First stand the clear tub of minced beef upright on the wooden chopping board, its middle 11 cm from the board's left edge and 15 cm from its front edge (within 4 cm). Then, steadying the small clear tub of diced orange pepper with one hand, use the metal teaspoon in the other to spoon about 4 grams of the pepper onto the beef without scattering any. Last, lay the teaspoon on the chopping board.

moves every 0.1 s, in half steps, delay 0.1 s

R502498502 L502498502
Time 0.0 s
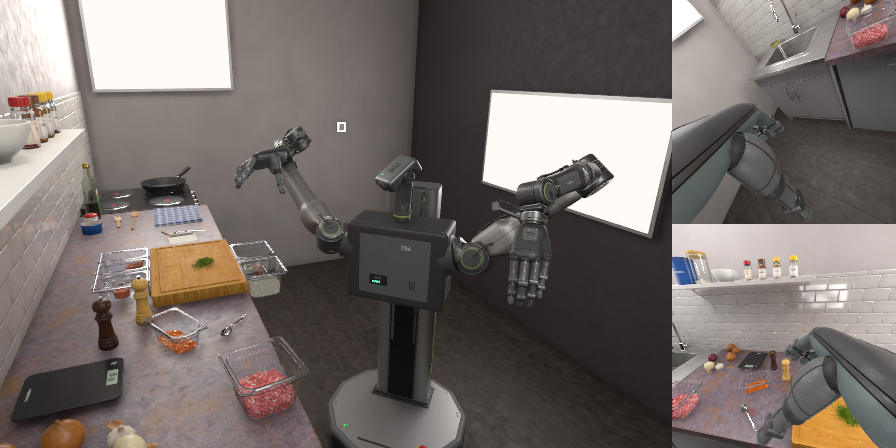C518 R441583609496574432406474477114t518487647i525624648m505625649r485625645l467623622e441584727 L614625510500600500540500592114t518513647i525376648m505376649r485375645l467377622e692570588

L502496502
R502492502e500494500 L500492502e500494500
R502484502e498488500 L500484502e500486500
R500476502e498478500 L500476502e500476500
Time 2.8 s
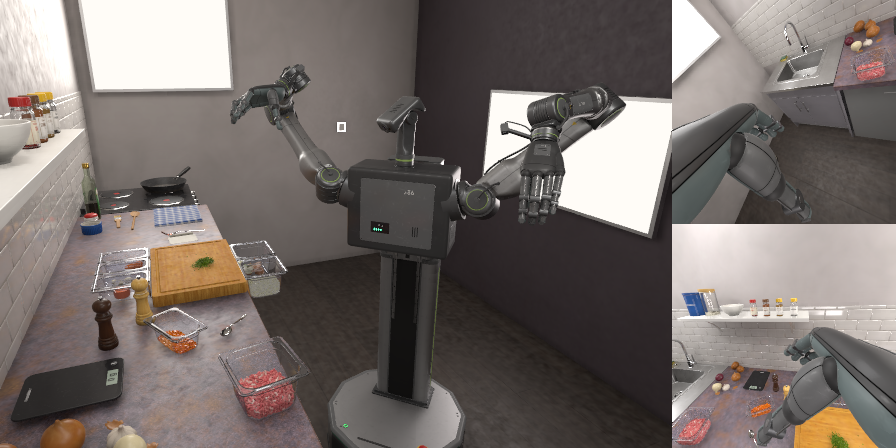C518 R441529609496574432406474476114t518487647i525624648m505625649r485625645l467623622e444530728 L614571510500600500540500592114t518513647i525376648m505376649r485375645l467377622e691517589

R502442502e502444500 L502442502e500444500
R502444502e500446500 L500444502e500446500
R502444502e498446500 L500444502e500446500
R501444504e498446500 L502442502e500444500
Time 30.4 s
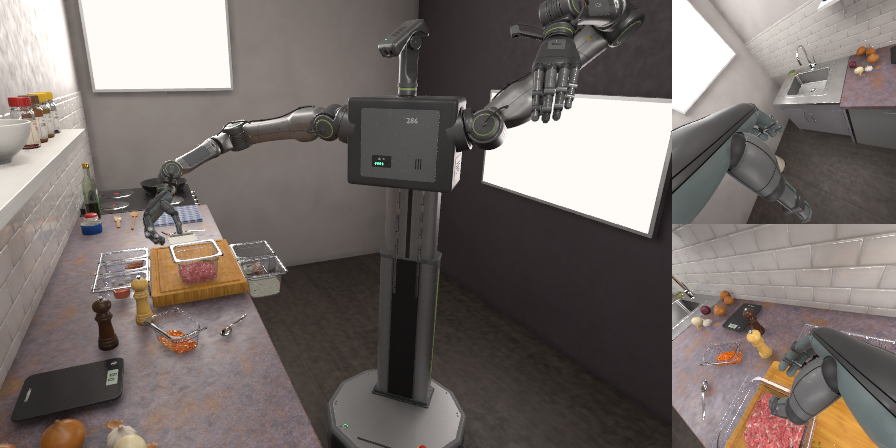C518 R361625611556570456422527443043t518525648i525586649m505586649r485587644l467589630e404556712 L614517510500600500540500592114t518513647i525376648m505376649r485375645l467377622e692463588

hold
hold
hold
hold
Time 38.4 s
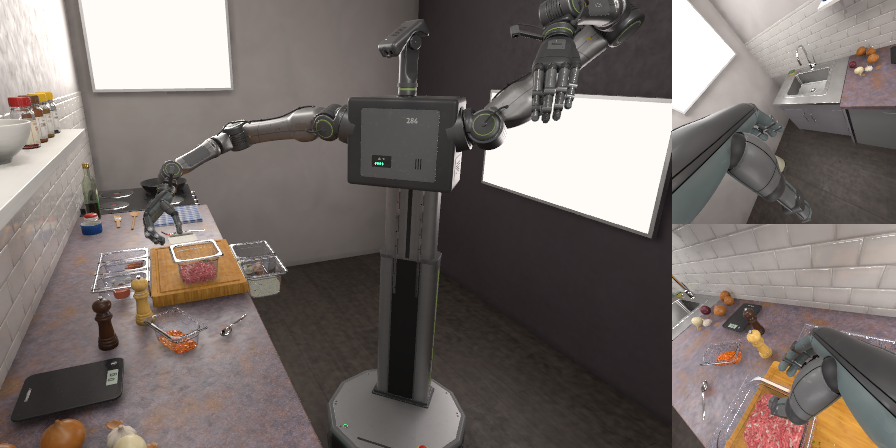C518 R361625611556570456422527443043t518525648i525586649m505586649r485587644l467589630e404556712 L614517510500600500540500592114t518513647i525376648m505376649r485375645l467377622e692463588

hold
hold
hold
hold
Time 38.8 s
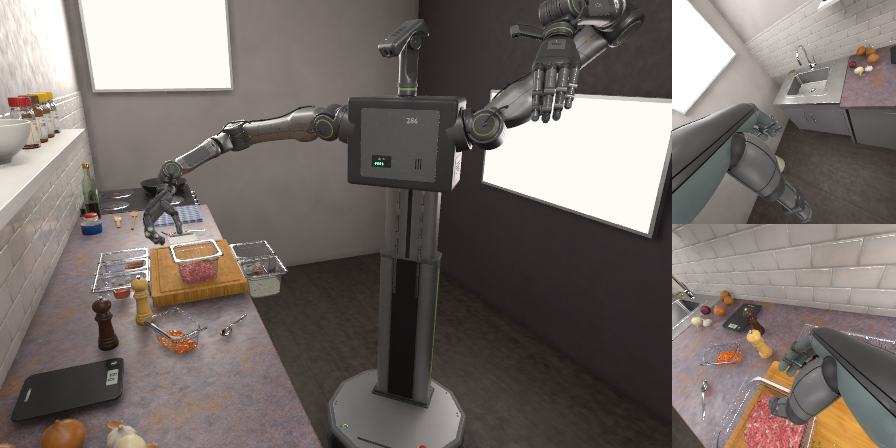C518 R361625611556570456422527443043t518525648i525586649m505586649r485587644l467589630e404556712 L614517510500600500540500592114t518513647i525376648m505376649r485375645l467377622e692463588

hold
hold
hold
hold
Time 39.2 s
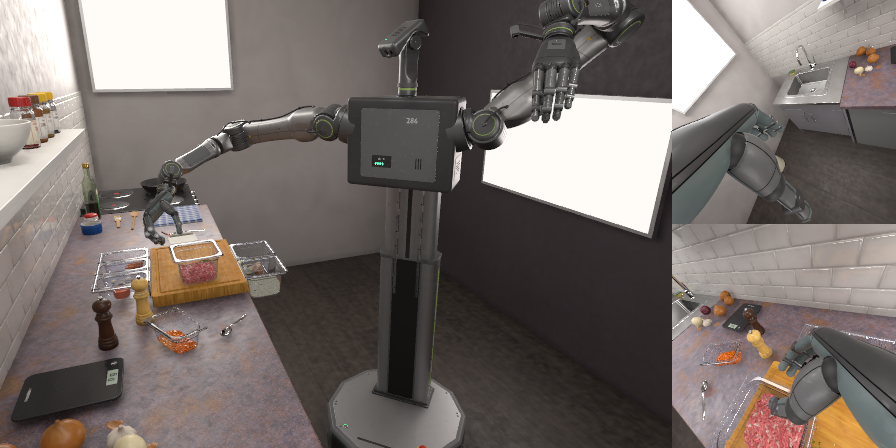C518 R361625611556570456422527443043t518525648i525586649m505586649r485587644l467589630e404556712 L614517510500600500540500592114t518513647i525376648m505376649r485375645l467377622e692463588

hold
hold
hold
hold
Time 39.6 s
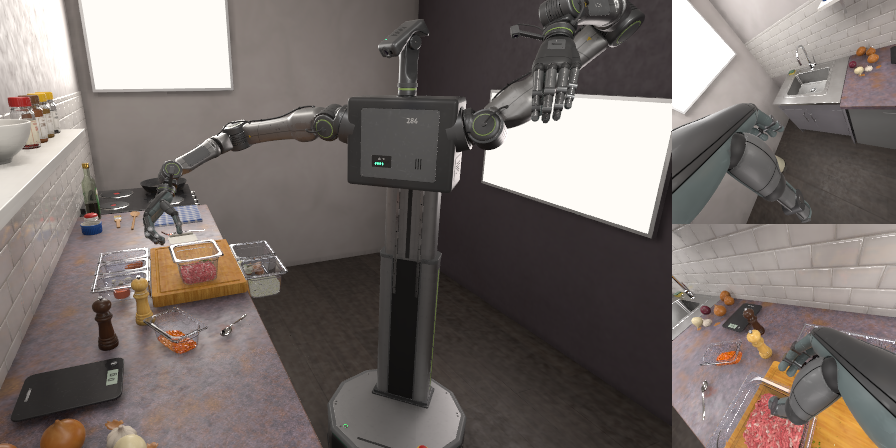C518 R361625611556570456422527443043t518525648i525586649m505586649r485587644l467589630e404556712 L614517510500600500540500592114t518513647i525376648m505376649r485375645l467377622e692463588

hold
hold
hold
hold
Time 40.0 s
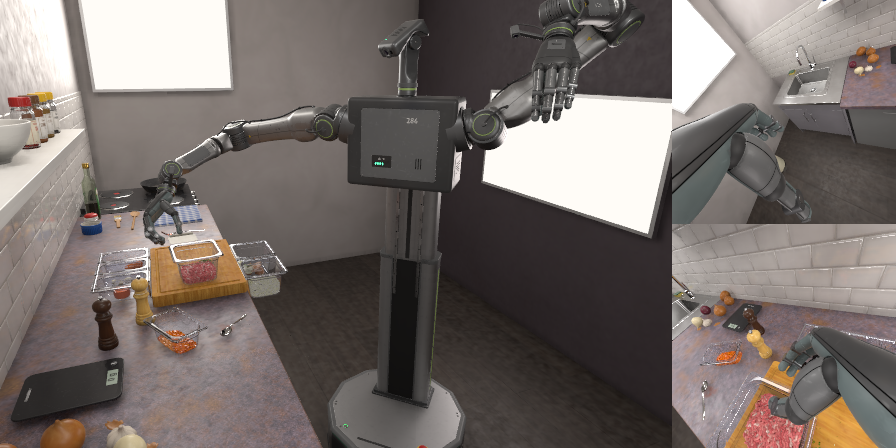C518 R361625611556570456422527443043t518525648i525586649m505586649r485587644l467589630e404556712 L614517510500600500540500592114t518513647i525376648m505376649r485375645l467377622e692463588

hold
hold
R507484493500504500500t500502500i500499500m500499500r500499500l500499500
R511468483502506500500t500503500m499500500
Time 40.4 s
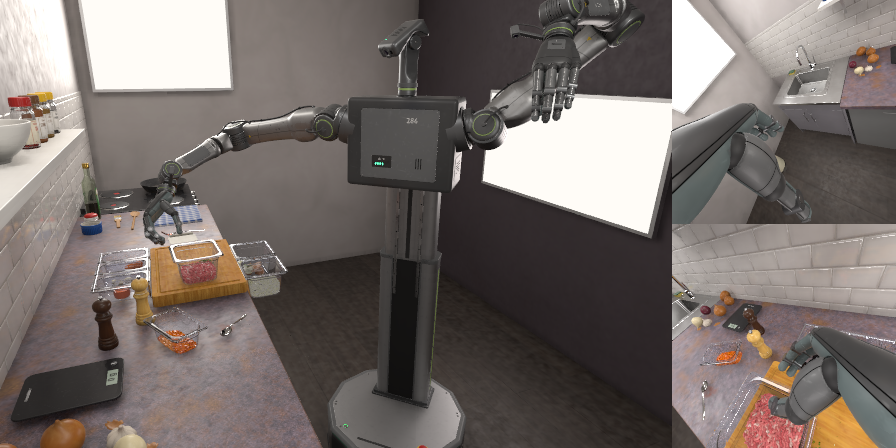C518 R361625611556570456422527443043t518525648i525586649m505586649r485587644l467589630e404556712 L614517510500600500540500592114t518513647i525376648m505376649r485375645l467377622e692463588

R517446466502514500500t501508499i500497500m500499500
R524430451502520500500t500501500i500501500m500501500
R526432439502524500500t500498500i500500501m500500501
R526440435502526500500
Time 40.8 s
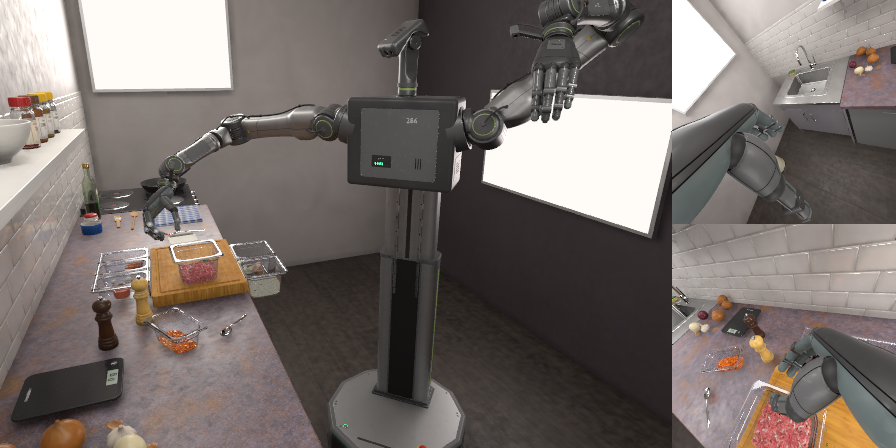C518 R364616604552571452417527451039t518528648i525585649m505586649r485586644l467588630e402545711 L614517510500600500540500592114t518513647i525376648m505376649r485375645l467377622e692463588

R523452433502526500500m500499500
R521462432502528500500
R519472432502530498500
R519480430502534498500
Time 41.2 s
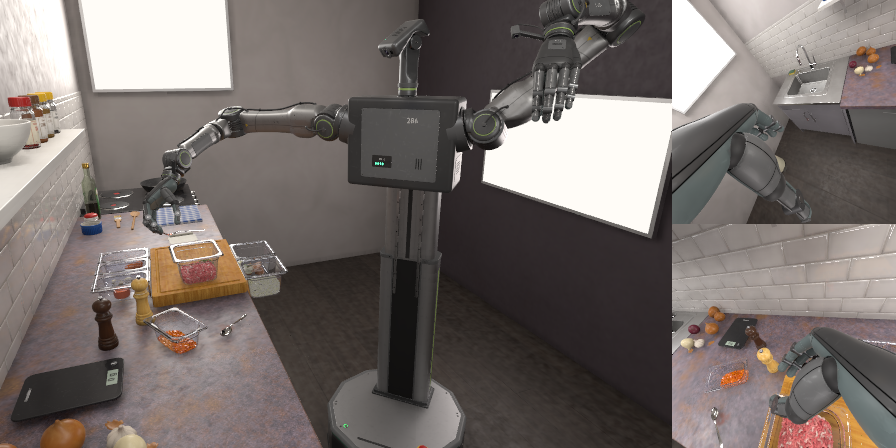C518 R367610594545572447411528463040t518527648i525585650m505585649r485586644l467588630e400544708 L614517510500600500540500592114t518513647i525376648m505376649r485375645l467377622e692463588

R518490424502538500500
R521500414504542501500
R522514408504546501500
R525524407504548501500
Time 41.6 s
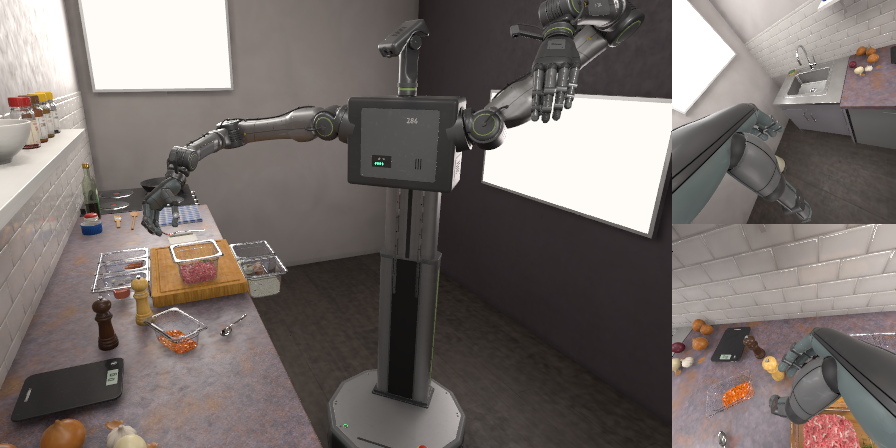C518 R369609581534573440406529483040t518527648i525585650m505585649r485586644l467588630e400563699 L614517510500600500540500592114t518513647i525376648m505376649r485375645l467377622e692463588

R526540411504550501500
R529550417504548501500
R536564423504546499500
R539576429504546499500
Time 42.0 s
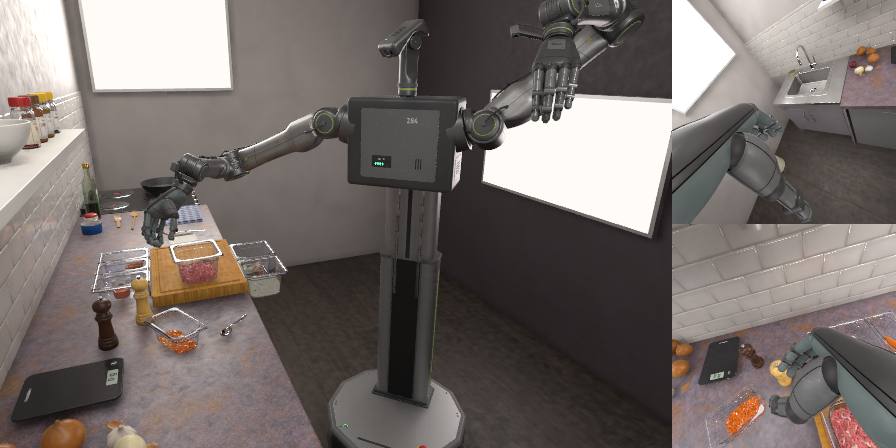C518 R371616567516574435405529509040t518527648i525585650m505585649r485586644l467588630e405592679 L614517510500600500540500592114t518513647i525376648m505376649r485375645l467377622e692463588

R545592434504544499500
R548606439504542499500
R549612447504536499500
R545610458504530499500
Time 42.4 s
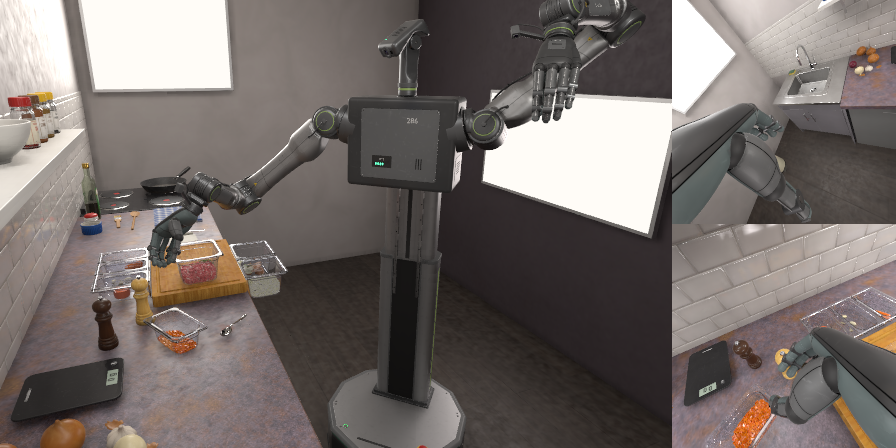C518 R378633554499575434411529535040t518527648i525585650m505585649r485586644l467588630e422615659 L614517510500600500540500592114t518513647i525376648m505376649r485375645l467377622e692463588

R539594472504522501500
R529574482504516501500
R520550491502510500500
hold
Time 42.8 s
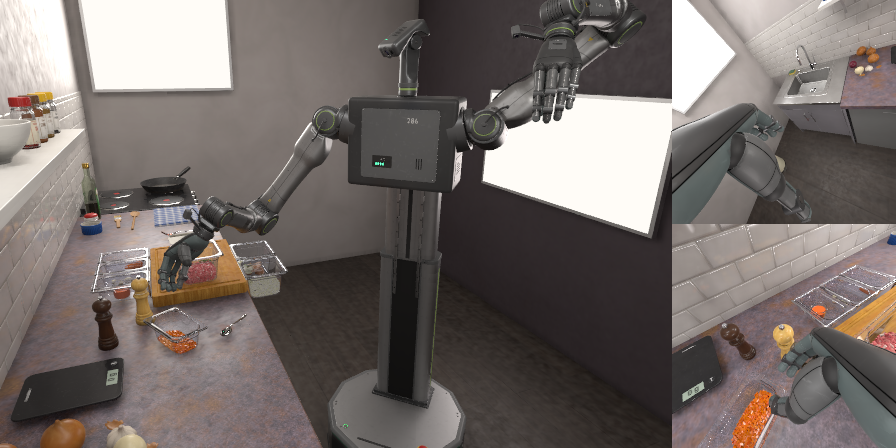C518 R382645550493576436415529544040t518527648i525585650m505585649r485586644l467588630e435625650 L614517510500600500540500592114t518513647i525376648m505376649r485375645l467377622e692463588

hold
hold
hold
hold
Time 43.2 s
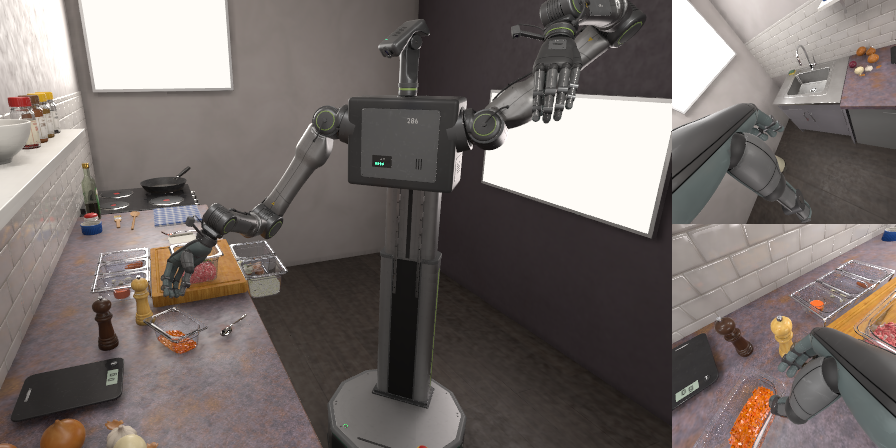C518 R383647550492576436416529545040t518527648i525585650m505585649r485586644l467588630e436626650 L614517510500600500540500592114t518513647i525376648m505376649r485375645l467377622e692463588

hold
hold
R502500500
hold
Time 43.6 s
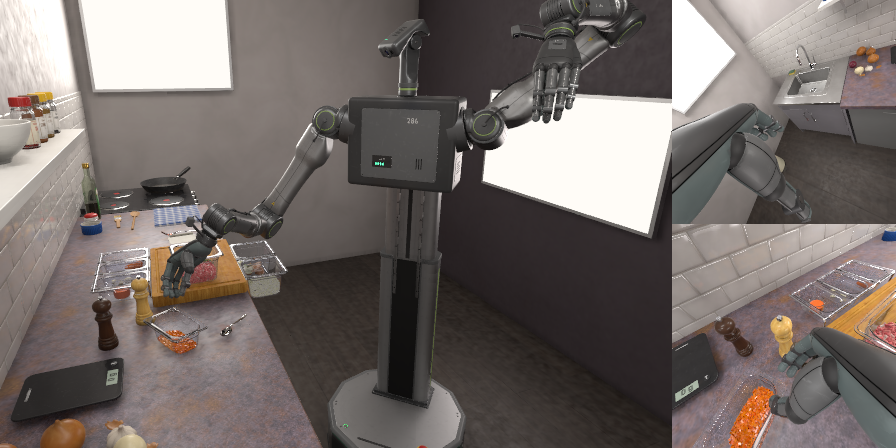C518 R383647550492577436416529545040t518527648i525585650m505585649r485586644l467588630e436626650 L614517510500600500540500592114t518513647i525376648m505376649r485375645l467377622e692463588

hold
hold
hold
hold
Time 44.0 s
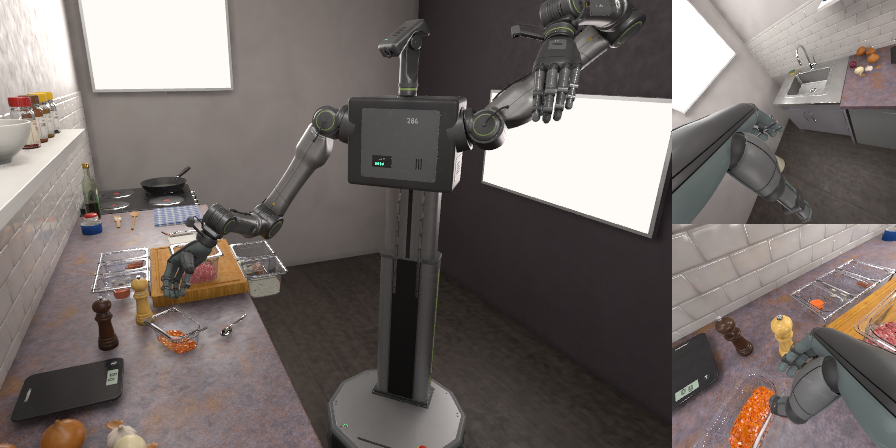C518 R383648550492577436416529545040t518527648i525585650m505585649r485586644l467588630e436626649 L614517510500600500540500592114t518513647i525376648m505376649r485375645l467377622e692463588

hold
hold
hold
hold
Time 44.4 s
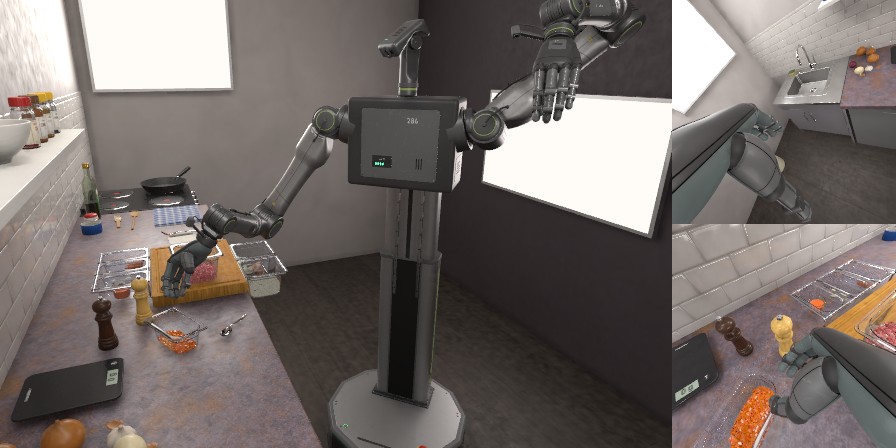C518 R383648550492577436416529545040t518527648i525585650m505585649r485586644l467588630e436626649 L614517510500600500540500592114t518513647i525376648m505376649r485375645l467377622e692463588

hold
hold
hold
R500500500
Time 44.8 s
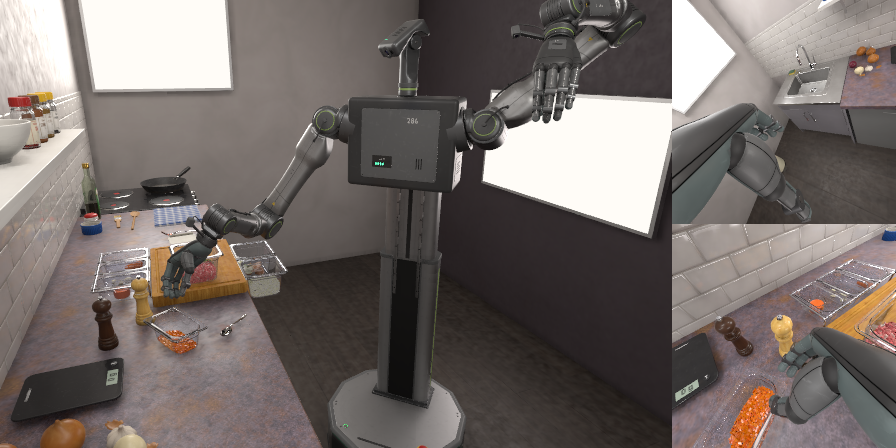C518 R383648550492577436416529545040t518527648i525585650m505585649r485586644l467588630e436626649 L614517510500600500540500592114t518513647i525376648m505376649r485375645l467377622e692463588

R493510493
R486522486
R477534478
R474542474
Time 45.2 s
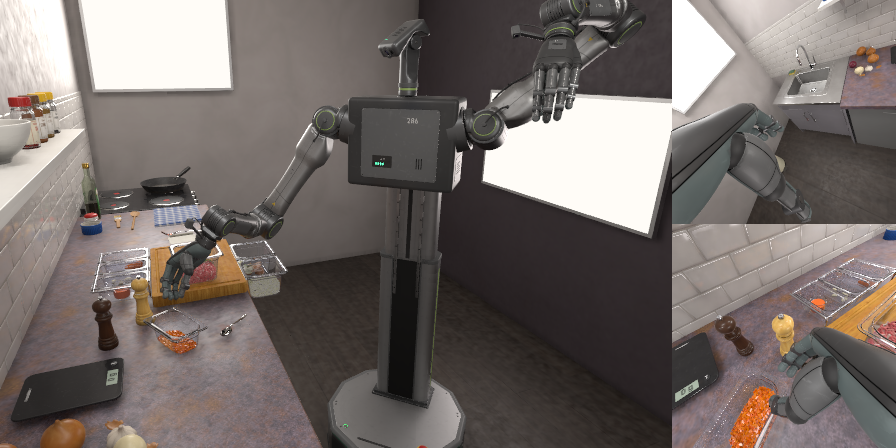C518 R382650548492577436416529545040t518527648i525585650m505585649r485586644l467588630e436626648 L614517510500600500540500592114t518513647i525376648m505376649r485375645l467377622e692463588

R472546471500502500500
R474546472
R481544477
R489542480
